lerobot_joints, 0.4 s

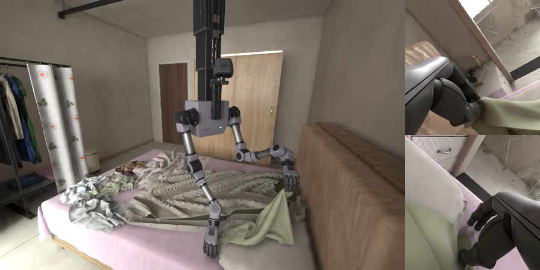R joints 6 -7 47 -57 -40 91, 446 -253 498, 1 3 -100, 64 -77 -1, 43, tips 15 18 125, 23 76 126, 5 76 125, -13 76 122, -34 77 109. L joints 24 -4 96 35 -77 -41, 614 114 852, 24 -25 -94, -63 69 -35, 0, tips 15 -36 123, 21 -49 125, 5 -46 125, -11 -47 122, -28 -49 109. Torso joints 381. Base. Camera 1034 -746 1380, -80 55 -25, 56 83 1
{"right_j1.pos": 6.0, "right_j2.pos": -7.3, "right_j3.pos": 46.5, "right_j4.pos": -56.9, "right_j5.pos": -40.3, "right_j6.pos": 90.9, "right_grip.pos": 45, "right_thumb_x.pos": 15.0, "right_thumb_y.pos": 18.0, "right_thumb_z.pos": 124.5, "right_index_x.pos": 23.1, "right_index_y.pos": 76.1, "right_index_z.pos": 125.6, "right_middle_x.pos": 5.0, "right_middle_y.pos": 76.1, "right_middle_z.pos": 125.2, "right_ring_x.pos": -13.4, "right_ring_y.pos": 76.0, "right_ring_z.pos": 121.8, "right_little_x.pos": -34.3, "right_little_y.pos": 77.0, "right_little_z.pos": 109.4, "left_j1.pos": 24.5, "left_j2.pos": -4.4, "left_j3.pos": 95.8, "left_j4.pos": 34.9, "left_j5.pos": -77.3, "left_j6.pos": -41.2, "left_grip.pos": 0, "left_thumb_x.pos": 15.2, "left_thumb_y.pos": -35.6, "left_thumb_z.pos": 123.3, "left_index_x.pos": 20.5, "left_index_y.pos": -48.9, "left_index_z.pos": 125.1, "left_middle_x.pos": 5.0, "left_middle_y.pos": -45.7, "left_middle_z.pos": 124.9, "left_ring_x.pos": -10.7, "left_ring_y.pos": -46.9, "left_ring_z.pos": 121.8, "left_little_x.pos": -28.4, "left_little_y.pos": -48.8, "left_little_z.pos": 108.8, "t1.pos": 381.1, "forward.pos": 0.0, "left.pos": 0.0, "turn_left.pos": 0.0}

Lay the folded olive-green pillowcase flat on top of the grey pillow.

{"right_j1.pos": 7.1, "right_j2.pos": -7.1, "right_j3.pos": 43.3, "right_j4.pos": -58.8, "right_j5.pos": -39.1, "right_j6.pos": 93.7, "right_grip.pos": 45, "right_thumb_x.pos": 15.1, "right_thumb_y.pos": 17.2, "right_thumb_z.pos": 124.5, "right_index_x.pos": 23.3, "right_index_y.pos": 75.9, "right_index_z.pos": 125.6, "right_middle_x.pos": 5.0, "right_middle_y.pos": 76.3, "right_middle_z.pos": 125.3, "right_ring_x.pos": -13.6, "right_ring_y.pos": 76.2, "right_ring_z.pos": 121.8, "right_little_x.pos": -34.7, "right_little_y.pos": 77.4, "right_little_z.pos": 109.5, "left_j1.pos": 24.5, "left_j2.pos": -4.3, "left_j3.pos": 95.8, "left_j4.pos": 34.9, "left_j5.pos": -77.3, "left_j6.pos": -41.2, "left_grip.pos": 0, "left_thumb_x.pos": 18.6, "left_thumb_y.pos": -66.0, "left_thumb_z.pos": 109.2, "left_index_x.pos": 18.5, "left_index_y.pos": -29.1, "left_index_z.pos": 114.9, "left_middle_x.pos": 5.0, "left_middle_y.pos": -38.0, "left_middle_z.pos": 119.9, "left_ring_x.pos": -11.2, "left_ring_y.pos": -47.6, "left_ring_z.pos": 121.7, "left_little_x.pos": -28.7, "left_little_y.pos": -48.9, "left_little_z.pos": 109.7, "t1.pos": 381.0, "forward.pos": 0.1, "left.pos": -0.2, "turn_left.pos": 0.0}
